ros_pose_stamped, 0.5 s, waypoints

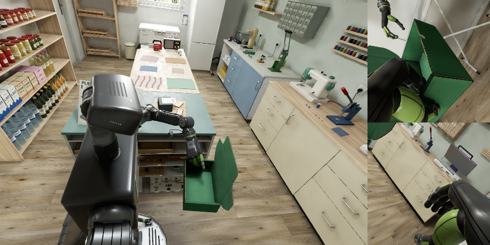R 381 -340 1017, 37 21 -90, 78 46 43, 47, tips 15 16 125, 21 77 125, 4 78 125, -12 78 121, -28 80 109. L 376 148 983, 45 -22 -86, 25 96 -12, 3, tips 16 -28 124, 21 -46 124, 4 -47 124, -12 -48 122, -28 -105 101. Base. Camera 122 -364 1701, 22 75 -63, 98 -18 12
right_pose: {position: {x: 0.3811, y: -0.3402, z: 1.0173}, orientation: {x: 0.487, y: 0.846, z: 0.189, w: 0.112}}
right_gripper: {position: 0.0469}
right_thumb: {thumb_x: 0.0152, thumb_y: 0.0156, thumb_z: 0.1246}
right_index: {index_x: 0.0212, index_y: 0.0771, index_z: 0.1253}
right_middle: {middle_x: 0.0036, middle_y: 0.0779, middle_z: 0.1249}
right_ring: {ring_x: -0.0124, ring_y: 0.0778, ring_z: 0.1214}
right_little: {little_x: -0.0280, little_y: 0.0804, little_z: 0.1089}
left_pose: {position: {x: 0.3758, y: 0.1481, z: 0.9834}, orientation: {x: 0.106, y: 0.959, z: -0.090, w: 0.246}}
left_gripper: {position: 0.0033}
left_thumb: {thumb_x: 0.0155, thumb_y: -0.0281, thumb_z: 0.1236}
left_index: {index_x: 0.0206, index_y: -0.0460, index_z: 0.1242}
left_middle: {middle_x: 0.0038, middle_y: -0.0467, middle_z: 0.1239}
left_ring: {ring_x: -0.0125, ring_y: -0.0484, ring_z: 0.1223}
left_little: {little_x: -0.0284, little_y: -0.1055, little_z: 0.1006}
base: {forward: 0.0000, left: 0.0000, turn_left: 0.000}

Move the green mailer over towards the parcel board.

right_pose: {position: {x: 0.3937, y: -0.3432, z: 1.0117}, orientation: {x: 0.488, y: 0.846, z: 0.187, w: 0.107}}
right_gripper: {position: 0.0470}
right_thumb: {thumb_x: 0.0153, thumb_y: 0.0159, thumb_z: 0.1238}
right_middle: {middle_x: 0.0037, middle_y: 0.0772, middle_z: 0.1250}
right_ring: {ring_x: -0.0123, ring_y: 0.0776, ring_z: 0.1213}
right_little: {little_x: -0.0279, little_y: 0.0804, little_z: 0.1088}
left_pose: {position: {x: 0.3881, y: 0.1451, z: 0.9795}, orientation: {x: 0.105, y: 0.961, z: -0.091, w: 0.241}}
left_gripper: {position: 0.0000}
left_thumb: {thumb_x: 0.0194, thumb_y: -0.0573, thumb_z: 0.1126}
left_index: {index_x: 0.0185, index_y: -0.0257, index_z: 0.1134}
left_middle: {middle_x: 0.0057, middle_y: -0.0346, middle_z: 0.1157}
left_ring: {ring_x: -0.0119, ring_y: -0.0467, ring_z: 0.1211}
left_little: {little_x: -0.0283, little_y: -0.1058, little_z: 0.1010}
base: {forward: 0.1065, left: -0.0021, turn_left: 0.062}
